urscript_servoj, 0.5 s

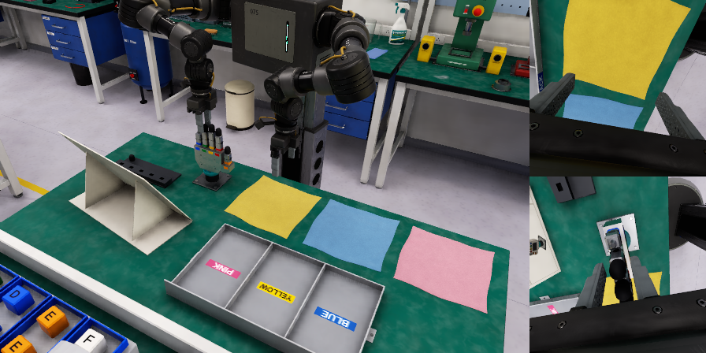R joints 100 9 -110 121 -69 -1 100, 397 -76 228, 0 0 -100, -98 -18 0, 34. L joints 93 34 -117 137 -70 -16 109, 351 237 182, 0 0 -100, -98 -18 0, 110. Torso joints 888. Base. Camera 1250 853 924, -64 -49 -59, -62 79 1
servoj([1.7415, 0.1542, -1.9201, 2.1117, -1.2067, -0.0186, 1.7477]) # right
rq_move(176) # right
servoj([1.6299, 0.6020, -2.0392, 2.3911, -1.2238, -0.2789, 1.9046]) # left
rq_move(0) # left
set_torso([0.888])
set_base([0.000, 0.000, 0.0000])

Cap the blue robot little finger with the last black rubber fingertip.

servoj([1.7627, 0.1583, -1.9050, 2.1226, -1.2132, 0.0049, 1.7565]) # right
rq_move(177) # right
servoj([1.6290, 0.6019, -2.0397, 2.3920, -1.2239, -0.2809, 1.9056]) # left
